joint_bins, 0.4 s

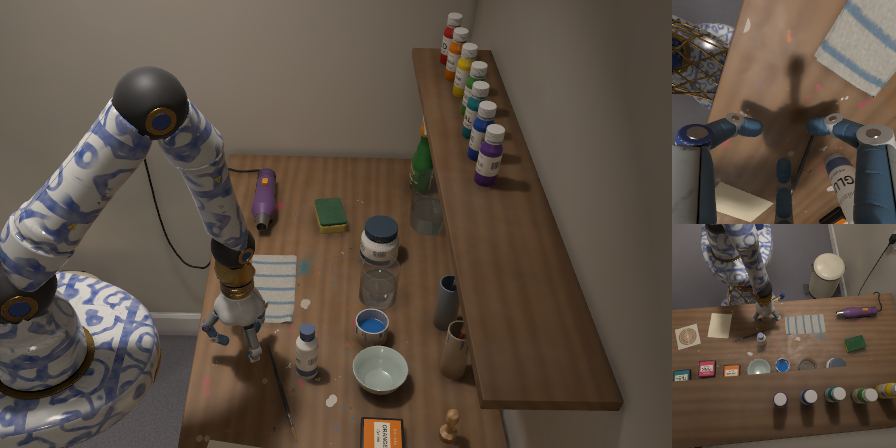R joints -24 37 4 132 -16 11 45, 360 153 807, 2 -1 -100, 100 -3 2, 54, tips 0 -34 136, 30 18 137, -30 18 137. Torso joints 558. Camera 485 -708 1865, 3 75 -66, 100 -1 4

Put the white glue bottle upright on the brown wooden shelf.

108 106 115 132 132 140 145 159 128 118 132 136 132 131 120 133 131 128
